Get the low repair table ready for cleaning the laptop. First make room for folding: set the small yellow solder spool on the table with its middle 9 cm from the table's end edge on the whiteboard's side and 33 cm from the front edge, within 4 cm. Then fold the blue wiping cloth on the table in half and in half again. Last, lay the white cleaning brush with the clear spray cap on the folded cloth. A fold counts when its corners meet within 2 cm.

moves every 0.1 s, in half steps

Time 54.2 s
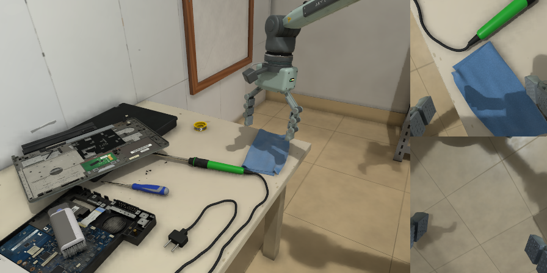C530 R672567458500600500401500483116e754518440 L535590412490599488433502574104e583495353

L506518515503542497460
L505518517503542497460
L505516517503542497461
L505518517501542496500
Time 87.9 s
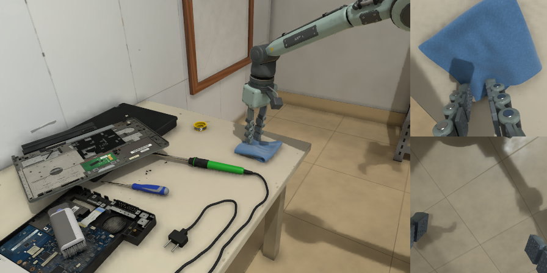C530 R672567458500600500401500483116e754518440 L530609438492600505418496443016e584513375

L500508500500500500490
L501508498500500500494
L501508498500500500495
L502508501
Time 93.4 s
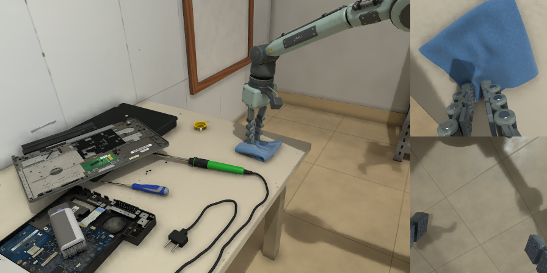C530 R672567458500600500401500483116e754518440 L530609438492600504418496443013e584513375

L500466500500502500500
L500456500500506500500
L500458500497512500540
L500466497493522499540
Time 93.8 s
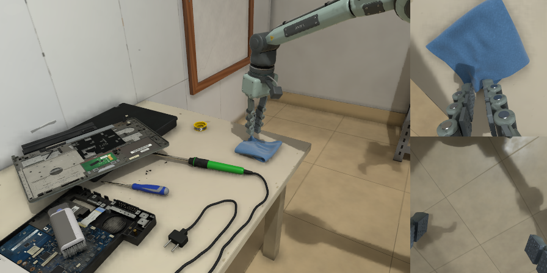C530 R672567458500600500401500483116e754518440 L530601438492600504415495447013e584509373

L500472497490534497540
L500480497488542496540
L501484496487546494540
L501484496485548496540
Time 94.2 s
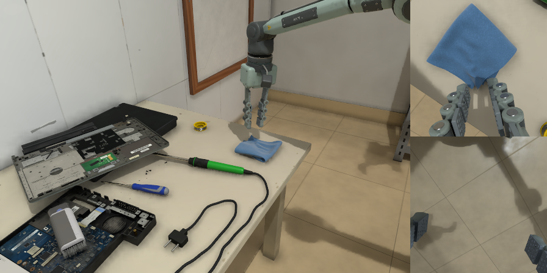C530 R672567458500600500401500483116e754518440 L530596437495600498404495471025e585511376

L499484494487550497540
L498484496488550496540
L500484497487550494536
L500484497485550496500
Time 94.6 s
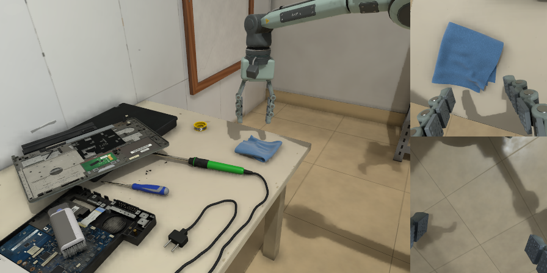C530 R672567458500600500401500483116e754518440 L530592436496599489401498514071e587513380

L499484494487546497500e514498521
L500490497491528498500e512496517
hold
hold
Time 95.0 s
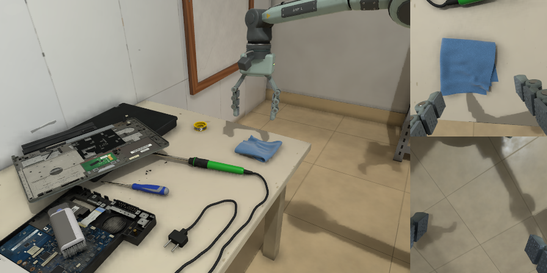C530 R672567458500600500401500483116e754518441 L530589436495598483406501535090e589513383

hold
hold
L498498499
L495494496502500501500
L491488492503498500500
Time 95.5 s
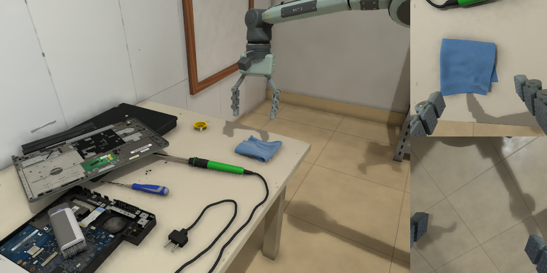C530 R672567458500600500401500483116e755518441 L530589435494599484406500535090e589513383

L487482487504498501500
L481476482504496501500
L475468477504496501500
L473466473507496501500
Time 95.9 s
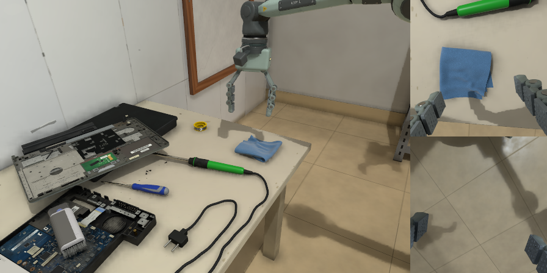C530 R672567458500600500401500483116e755518441 L526584432494599487406499533090e587510378

L470464468509494502500
L469462462510494500500
L467462458508494499500
L468462454511494499500
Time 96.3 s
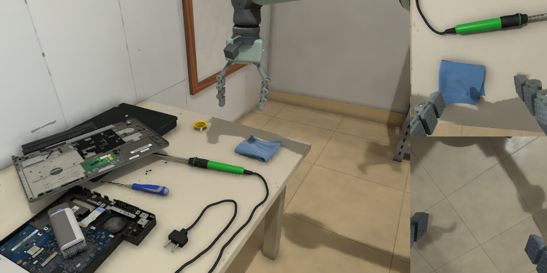C530 R672567458500600500401500483116e755518441 L519575424494600494404496528090e583506369

L468464451511494499500e481498438
L469468446513492497500
L470476448513492497500
L474480446515494497500
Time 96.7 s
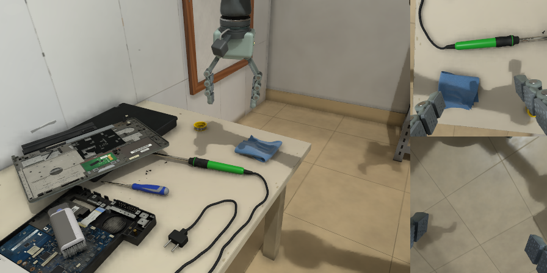C530 R672567458500600500401500483116e754518440 L513569414496600503403495523090e579506355

L479488447517496495500
L482496452517496495500
L487504459516496493500
L492510465518498491500e488546444
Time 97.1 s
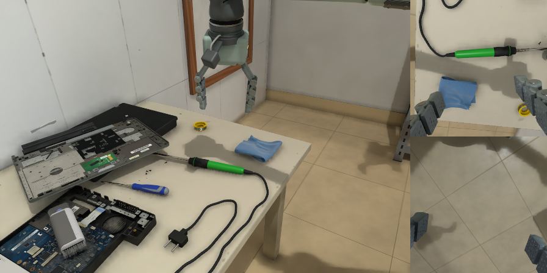C530 R672567458500600500401500483116e754518440 L508567402500598517402496519090e576510340

L497514472519500492500e488552444
L501514483519504492500
L505510491521508494500
L510508498521510494500
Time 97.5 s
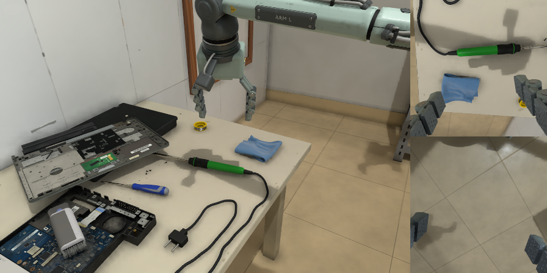C530 R672567458500600500401500483116e755518441 L508569397506595532402498521090e574521330

L513508506521514494500
L514504514522516495500
L516504521522518495500
Re500502500 L520508526521518496500e499542504
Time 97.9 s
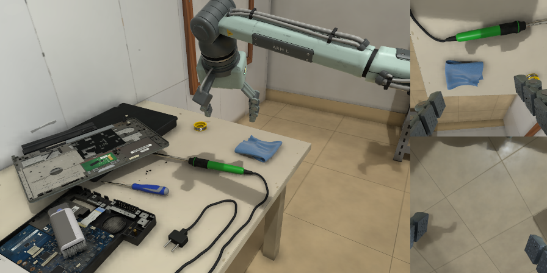C530 R672567458500600500401500483116e755518441 L511570400513588545405498531090e574530327

L518522525515516497500e500556513
L517546529507512498500e500564526
L515572523493508497500e504558537
L515584520484504497500e504552542
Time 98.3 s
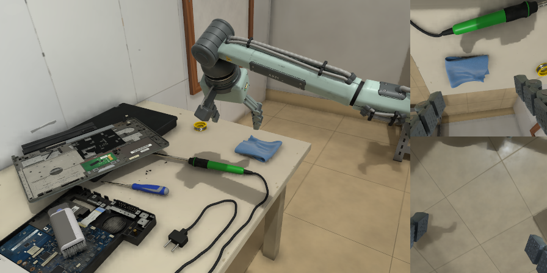C530 R672567458500600500401500483116e754518441 L514578405520584550409497541090e574543332

L517586527480504499500e505546551
L520578532477506502500e507538555
L521562540477506502500e511528563
L525548546479508504500e513524567
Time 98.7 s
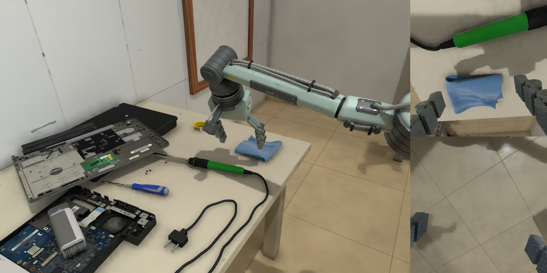C530 R672567458500600500401500483116e754518441 L519597412522592533411505545090e575551345

L527534550481510508500e512518561
L524522550481510511500e513512560
L521508550483508512500
L520500552486508511500
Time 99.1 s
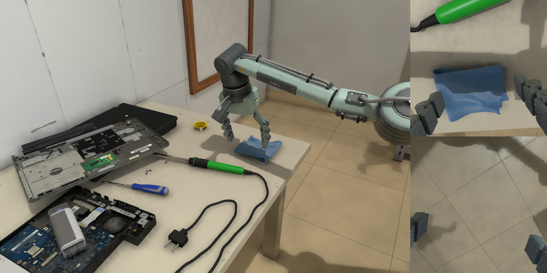C530 R672567458500600500401500483116e754518441 L524602423518597518414506550090e578554359

L518492548486508511500
L516486544487508513500
L513480541490508512500
L511480537491506511500
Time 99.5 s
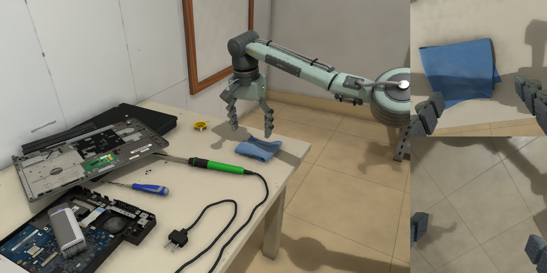C530 R672567458500600500401500483116e754518441 L528599433510599508417504555090e581551369

L509478530492504509500
L507480526494504511500
L505482522495504509500
L505484517495502506500
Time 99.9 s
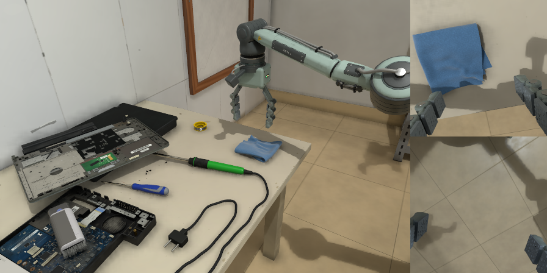C530 R672567458500600500401500483116e754518441 L529595439503600503418501557090e584549376

L502488510
L501496506500500503500
hold
L500500500
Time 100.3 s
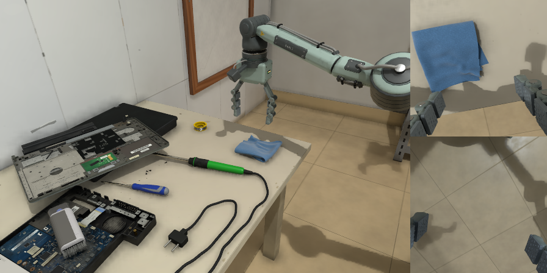C530 R672567458500600500401500483116e754518441 L530593441501600501418500558090e584548377

hold
hold
L500508500500500500460
L500514500500500500460
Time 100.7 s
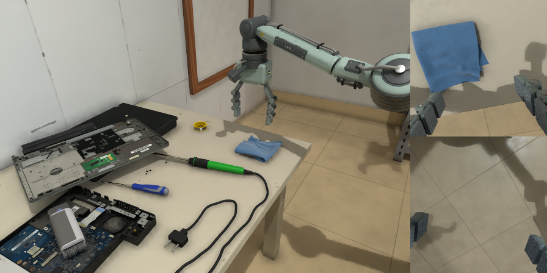C530 R672567458500600500401500483116e754518441 L530594441501600502418500558090e584548377

L500518500498502499460
L500516500
L500516500500500500460
L500518500500500500460
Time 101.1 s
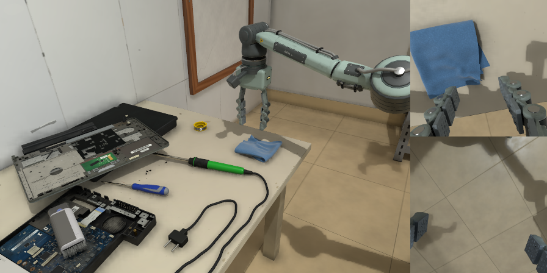C530 R672567458500600500401500483116e754518441 L530598441501600501419500558049e585549377

L500520500500500500467
L500522500
L500526500
L500530500
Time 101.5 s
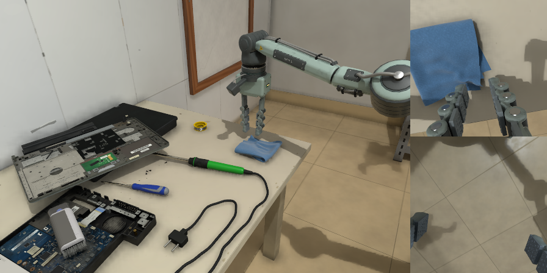C530 R672567458500600500401500483116e754518441 L530603441501600501419501558022e585551377

L500532500
L500532500
L500520500
hold
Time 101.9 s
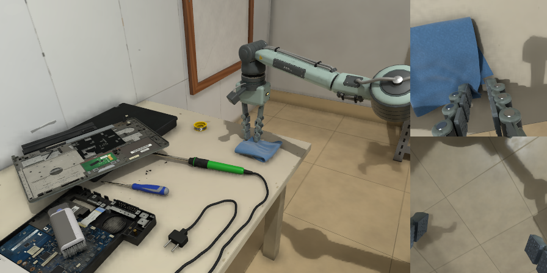C530 R672567458500600500401500483116e754518441 L530609441501600501419501558021e586554377

hold
L500502500
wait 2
L500502497
L501502496500500500479
hold
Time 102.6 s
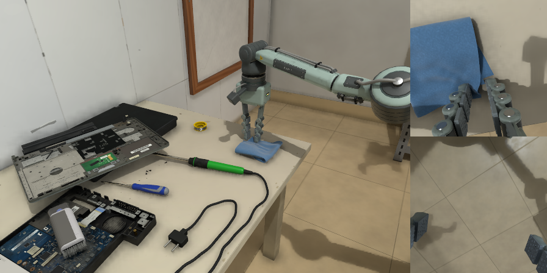C530 R672567458500600500401500483116e754518441 L530609440501600501419501558021e585554376

L500502500
hold
hold
hold
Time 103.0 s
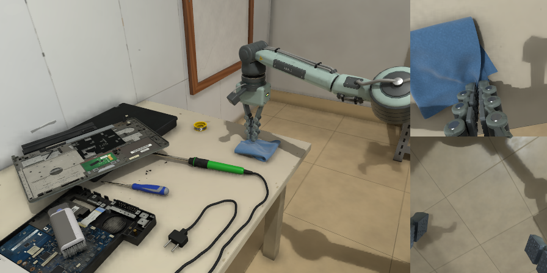C530 R672567458500600500401500483116e754518441 L530609440501600501419501558002e585554376

hold
hold
hold
hold
L500488503503500505500
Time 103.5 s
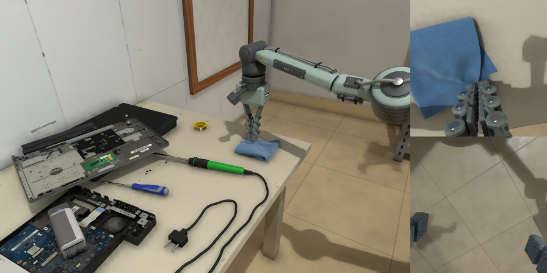C530 R672567458500600500401500483116e754518441 L530609440501600501419500558002e585554376

L502476504507500511500e490520468
L502470501507498513500e488520467
L502472501507498511500
L502482501503500505500
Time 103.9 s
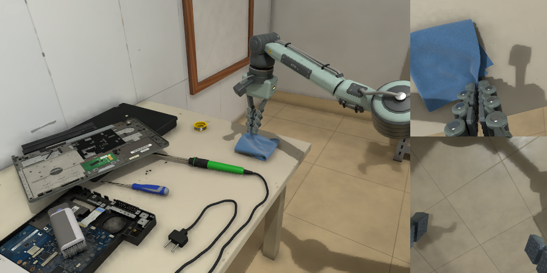C530 R672567458500600500401500483116e754518441 L530602441492599506419489557002e583558369

hold
hold
hold
L504488495505500507500
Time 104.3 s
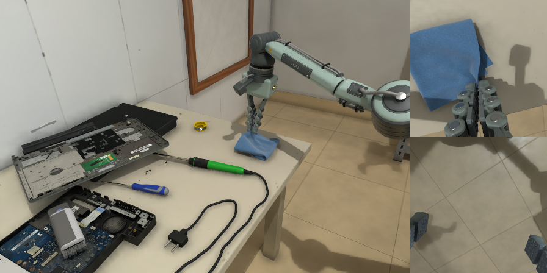C530 R672567458500600500401500483116e754518441 L530602441491599507419489557002e583558369

L506476489509500515500
L508472483510500516500
L511476480511500514500
L515478476511500514500
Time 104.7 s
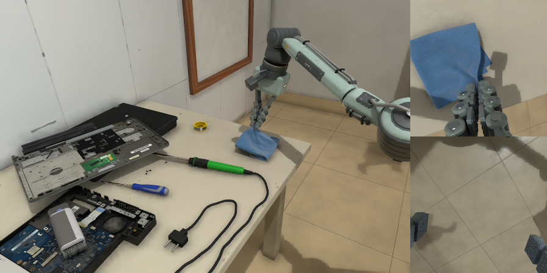C530 R672567458500600500401500483116e754518441 L533596437478596515421474556002e579560355

L515480469511500514500
L516482464511500514500
L520486462511500514500
L521490468510500513500e492464421
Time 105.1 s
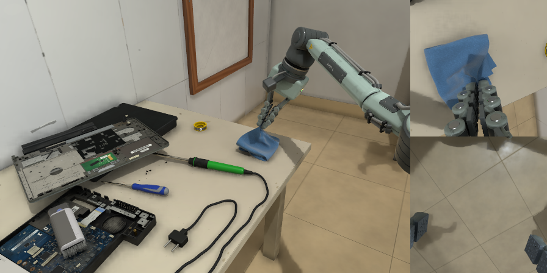C530 R672567458500600500401500483116e754518441 L537593430467591523425459553002e576555336

L521496474510502513500e501488439
L520498475510502513500e509516451
L524502470510500516500
L528504466512498517500
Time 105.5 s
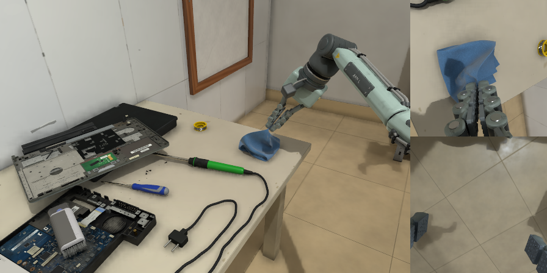C530 R672567458500600500401500483116e754518441 L542592424457585531431447549002e578558324

L528508466513498519500
L530510470512500520500
L533516475511500519500
L535518479512498517500
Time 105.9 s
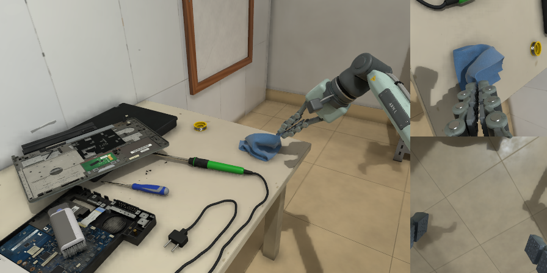C530 R672567458500600500401500483116e754518441 L549594417446574539440433543002e586571313

L537520483512498517500
L538520487510500516500
L540522491510500516500
L536520493510500513500
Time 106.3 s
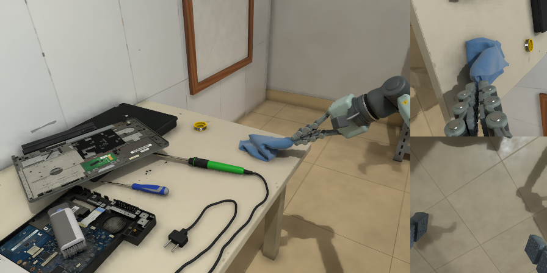C530 R672567458500600500401500483116e754518441 L558599415437563545449422537002e594579305

L521512496
L507504498502500501500
hold
hold
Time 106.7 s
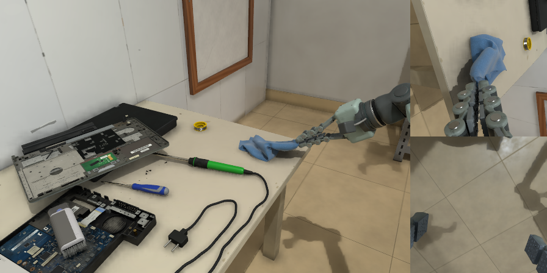C530 R672567458500600500401500483116e754518441 L560600414436561546450421535002e596581303

hold
hold
hold
hold
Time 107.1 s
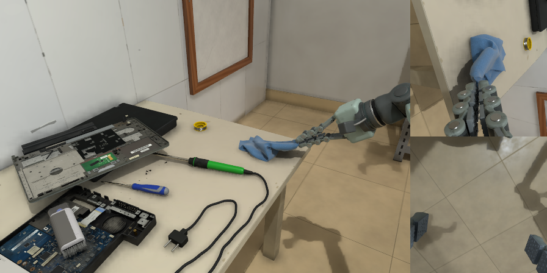C530 R672567458500600500401500483116e755518441 L560600414436561546450421536002e596581303

L513510503502502504500
L525520505505502507500
L527524504507500508500
L526522506505500507500
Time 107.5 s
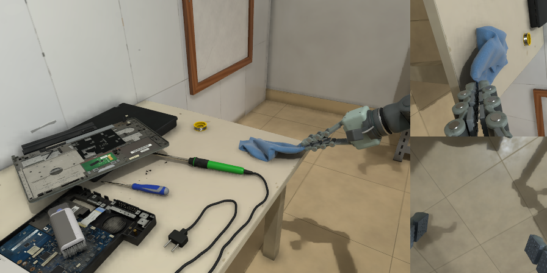C530 R672567458500600500401500483116e755518441 L564603415433558548453418534002e599584302

L523520506503500505500
L521518506503500505500
L519518505
L516518505503500503518
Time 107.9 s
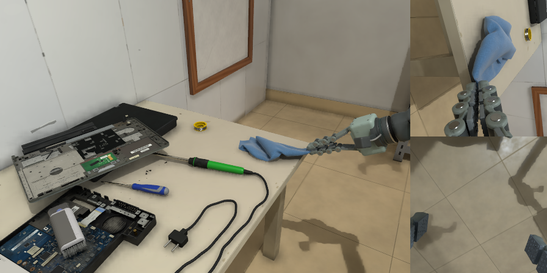C530 R672567458500600500401500483116e754518441 L568607416431554549456416532002e602587303

L510512503
hold
hold
hold
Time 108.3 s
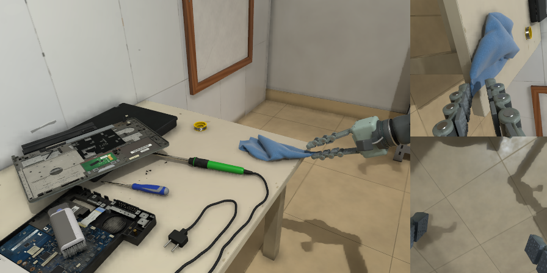C530 R672567458500600500401500483116e754518441 L570609417431553549457415531020e603588303

hold
L501498498
L511496493
L519492487
L520486485
